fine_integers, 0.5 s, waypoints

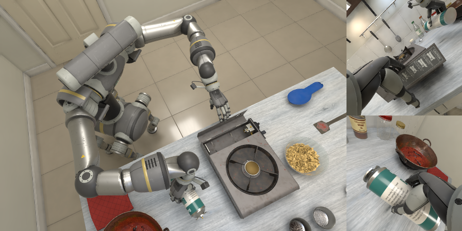R 726 -347 125, 28 7 -96, -51 -83 -21, 59, tips 15 5 105, 17 77 105, 3 77 105, -11 76 102, -24 75 91. L 745 31 120, 19 -28 -94, -66 67 -34, 81, tips 13 10 103, 18 -87 105, 3 -90 105, -11 -90 103, -24 -88 86. Camera 794 -409 957, -26 39 -88, 93 35 -11
72556,-34676,12467,-28504,8412,-3852,5916,1497,519,10484,1745,7712,10537,315,7677,10519,-1069,7620,10209,-2357,7461,9140,74511,3058,11973,-11395,28054,-5228,8060,1259,1048,10324,1796,-8724,10490,346,-8990,10517,-1052,-8953,10264,-2360,-8788,8574

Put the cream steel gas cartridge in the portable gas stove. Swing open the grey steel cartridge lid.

72635,-34600,14310,-28515,8423,-3839,4444,1396,4719,9284,1743,5288,10358,349,6292,10325,-1068,7046,10209,-2314,7171,9206,71895,5706,13904,-11425,28144,-5106,8060,1259,1027,10332,1744,-8781,10455,346,-8933,10558,-1057,-9014,10208,-2361,-8787,8575
